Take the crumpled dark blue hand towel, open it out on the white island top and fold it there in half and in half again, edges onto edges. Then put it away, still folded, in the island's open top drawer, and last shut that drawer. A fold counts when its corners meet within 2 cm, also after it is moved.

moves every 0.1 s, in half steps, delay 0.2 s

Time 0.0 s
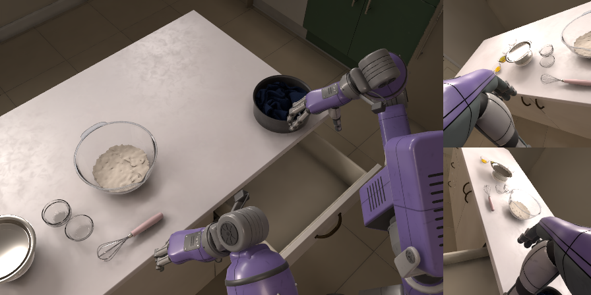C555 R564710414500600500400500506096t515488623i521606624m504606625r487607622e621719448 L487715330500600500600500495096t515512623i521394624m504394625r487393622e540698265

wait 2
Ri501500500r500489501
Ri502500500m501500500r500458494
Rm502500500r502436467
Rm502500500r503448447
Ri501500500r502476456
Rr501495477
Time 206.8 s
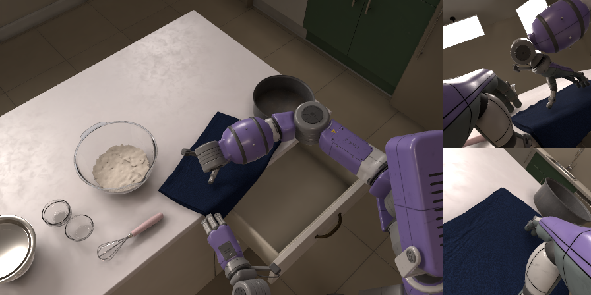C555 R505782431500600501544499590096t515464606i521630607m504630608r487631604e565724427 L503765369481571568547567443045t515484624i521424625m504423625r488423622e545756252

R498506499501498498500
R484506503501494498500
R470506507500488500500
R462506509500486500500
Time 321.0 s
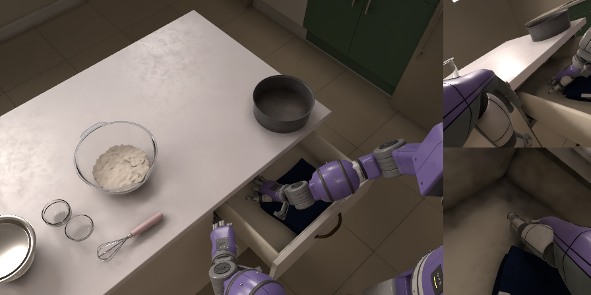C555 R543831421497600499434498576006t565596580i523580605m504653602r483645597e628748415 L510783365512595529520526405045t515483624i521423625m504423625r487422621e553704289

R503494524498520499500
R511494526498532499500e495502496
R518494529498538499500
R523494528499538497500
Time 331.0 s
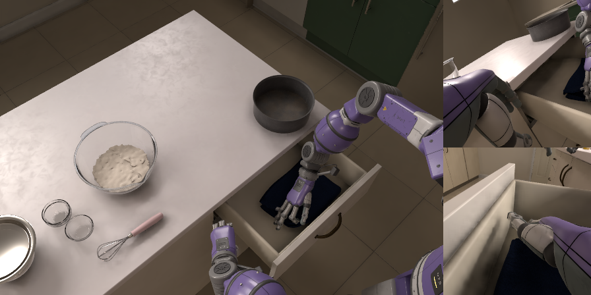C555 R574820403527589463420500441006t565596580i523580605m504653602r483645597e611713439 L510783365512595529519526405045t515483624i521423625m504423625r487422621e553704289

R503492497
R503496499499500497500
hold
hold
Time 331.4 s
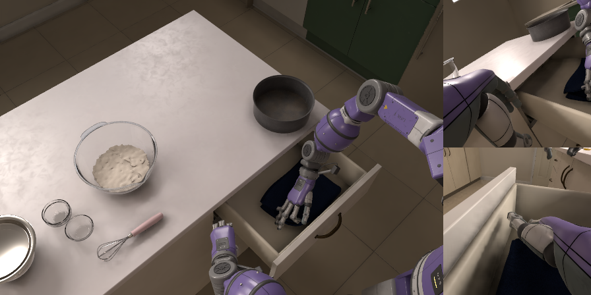C555 R575818403528588461420500440006t565596580i523580605m504653602r483645597e611712439 L510783365512595529520526405045t515483624i521423625m504423625r487422621e553704289

hold
R501506496496502499500
R502512494493506496500
R502514492491506495500
R502514492491506495500
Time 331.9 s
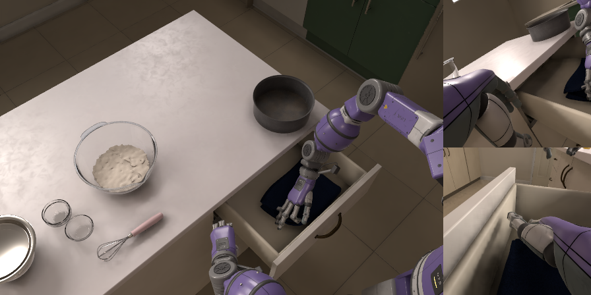C555 R575818403529587460419500441006t565596580i523580605m504653602r483645597e611712439 L510783365512595529520526405045t515483624i521423625m504423625r487422621e553704289

R504514493491506495500
R504514495493506496500
R504514495493506496500
R502514494492506498500
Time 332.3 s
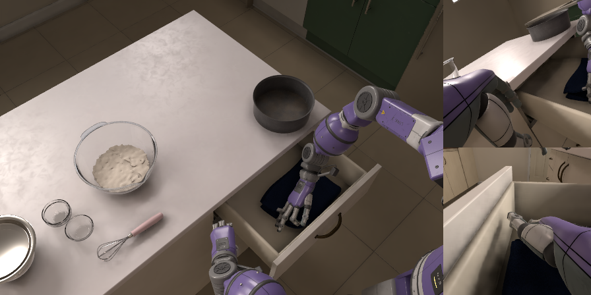C555 R576821401530583454417499444006t565596580i523580605m504653602r483645597e610717437 L510783365512595529520526405045t515483624i521423625m504423625r487422621e553704289

R504514495492506498500
R502512494494504498500
hold
hold
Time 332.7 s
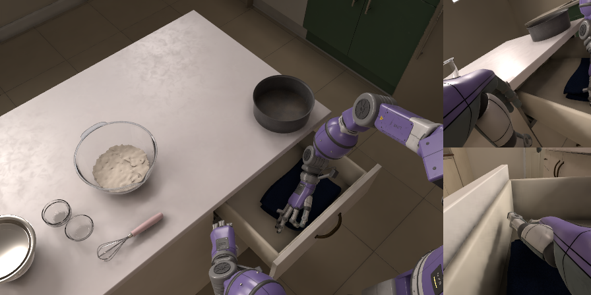C555 R576824400530580448415498448006t565596580i523580605m504653602r483645597e610721435 L510783365512595529520526405045t515483624i521423625m504423625r487422621e553704289

R500502500
hold
R500500500
hold
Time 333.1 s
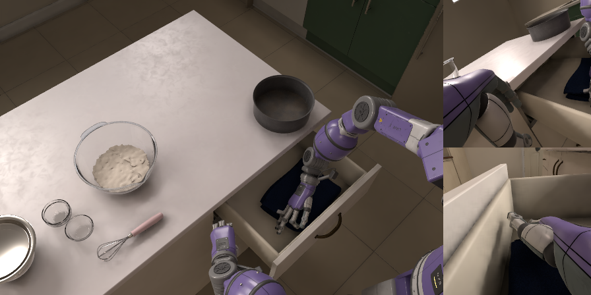C555 R576825399530579447414498449006t565596580i523580605m504653602r483645597e609722434 L510783365512595529520526405045t515483624i521423625m504423625r487422621e553704289

hold
R495500496497500501500
R492502493
R488502490499498502500
R490502491499496502500
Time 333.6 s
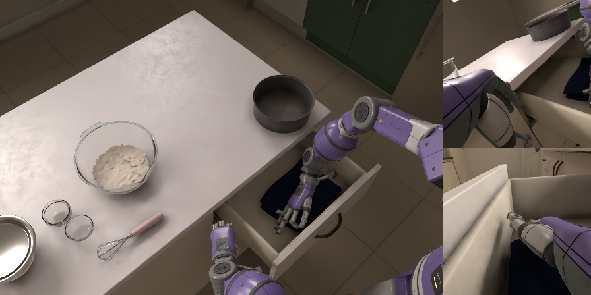C555 R576825399530579446414497449006t565596580i523580605m504653602r483645597e609722434 L510783365512595529520526405045t515483624i521423625m504423625r487422621e553704289

R490502493499496504500
R490502493497498503500
R490502493497498503500
R492504493497498503500
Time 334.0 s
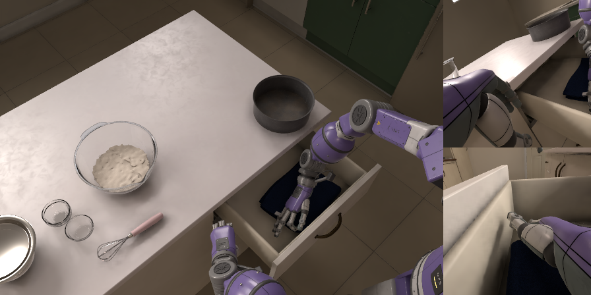C555 R574825397530579446415495447006t565596580i523580605m504653602r483645597e608724433 L510783365512595529520526405045t515483624i521423625m504423625r487422621e553704289

hold
hold
R500500500
hold
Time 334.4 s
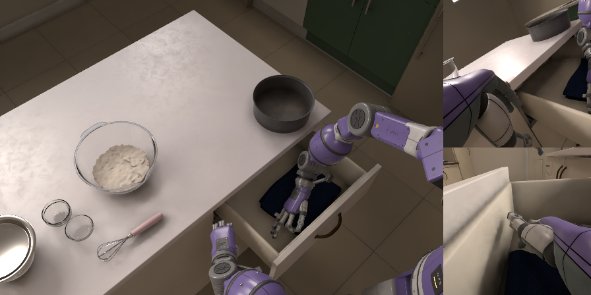C555 R572826396529578445416493446006t565596580i523580605m504653602r483645597e607726431 L510783365512595529520526405045t515483624i521423625m504423625r487422621e553704289

R498498499501500503500
R484492503512506510500
R470484507522510517500
R466478514524516518500
R472478516521520513500
R480482517520528504500
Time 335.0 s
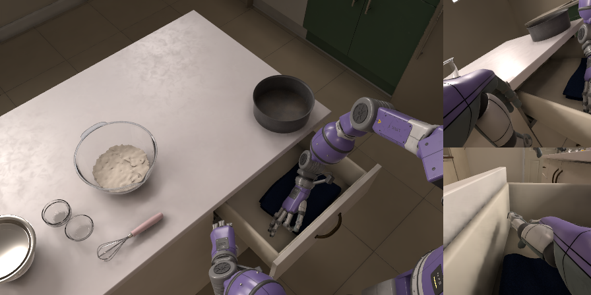C555 R569825397522584450415492449006t565596580i523580605m504653602r483645597e609722434 L510783365512595529520526405045t515483624i521423625m504423625r487422621e553704289

R485486514517532499500
R488488513516534497500
R488488511516534497500
R488488511516534497500
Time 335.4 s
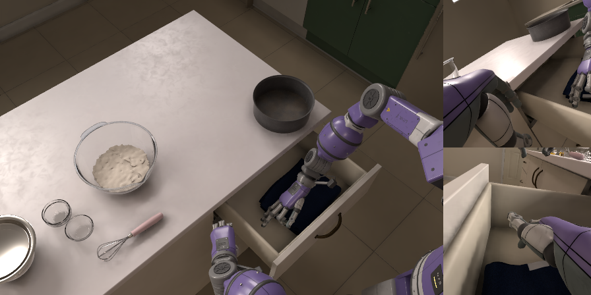C555 R564821400510591460407494464006t565596580i523580605m504653602r483645597e615716439 L510783365512595529520526405045t515483624i521423625m504423625r487422621e553704289

R488490511514530496500
R490492512514530496500
R486490512514532496500
R486492517516534497500
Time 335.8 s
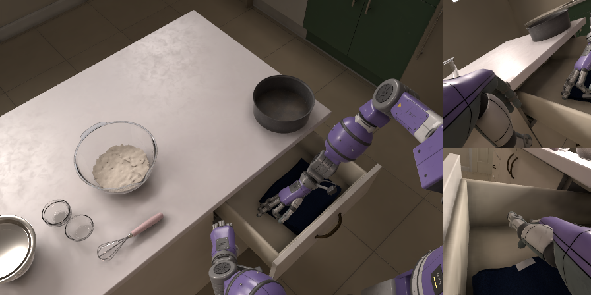C555 R561819403504595469401500486006t565596580i523580605m504653602r483645597e624716441 L510783365512595529520526405045t515483624i521423625m504423625r487422621e553704289

R484492518515534498500
R484496518515536498500
R481498519515536498500
R481502519513536500500
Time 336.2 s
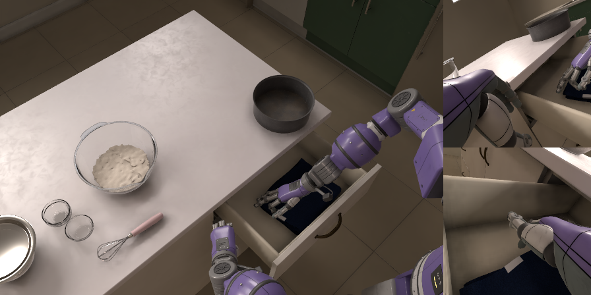C555 R559817406501598478401503509006t565596580i523580605m504653602r483645597e636723437 L510783365512595529519526405045t515483624i521423625m504423625r487422621e553704289

R481506521510536501500e510542469
R481510521510536501500e505544466
R481514521510536503500e502546461
R481518519508538502500
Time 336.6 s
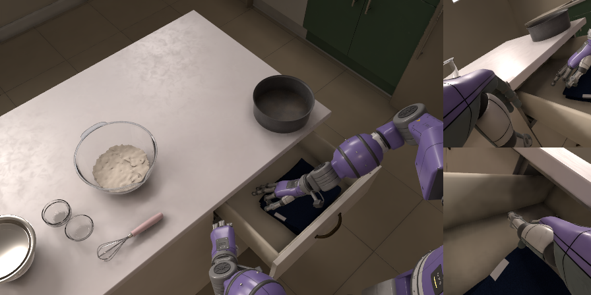C555 R555818410498599487406502535006t565596580i523580605m504653602r483645597e641732431 L510783365512595529519526405045t515483624i521423625m504423625r487422621e553704289

R481520519508536502500
R481522519510532503500
R478522522511528506500
R478522522510520507500
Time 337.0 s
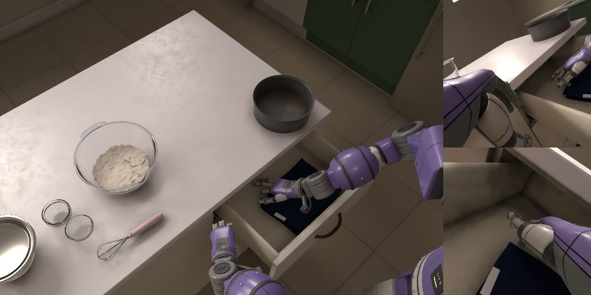C555 R551821415494600493419499559006t565596580i523580605m504653602r483645597e640741423 L510783365512595529520526405045t515483624i521423625m504423625r487422621e553704289

R479522521510514509500
R484524516508508507500
R488524511505504506500
R493522508503502503500
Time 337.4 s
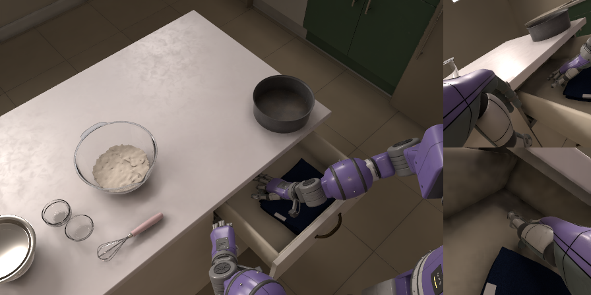C555 R546826420488599502430491570006t565596580i523580605m504653602r483645597e637749414 L510783365512595529520526405045t515483624i521423625m504423625r487422621e553704289

R499522504503502503500
R500516500
hold
hold
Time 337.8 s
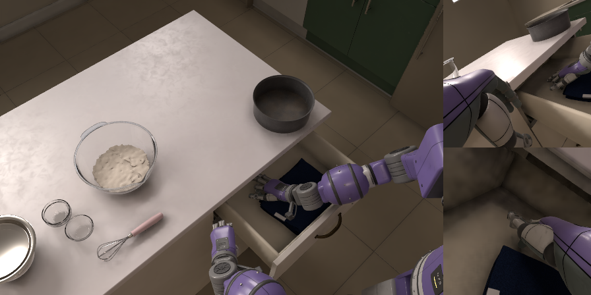C555 R545831422486599505432487572006t565596580i523580605m504653602r483645597e635751410 L510783365512595529520526405045t515483624i521423625m504423625r487422621e553704289

R504502501
R508504502
R508506502
R504506501
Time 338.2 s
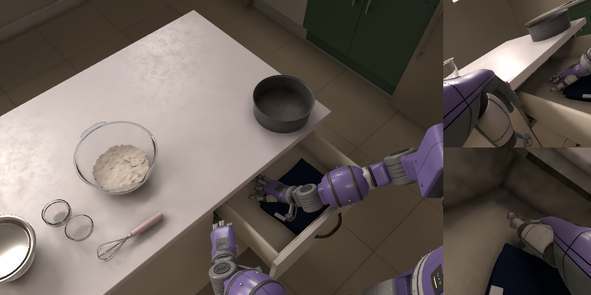C555 R545832422485599505432486572006t565596580i523580605m504653602r483645597e635752409 L510783365512595529520526405045t515483624i521423625m504423625r487422621e553704289

R502506501
R500506500
R499504497
R497502495
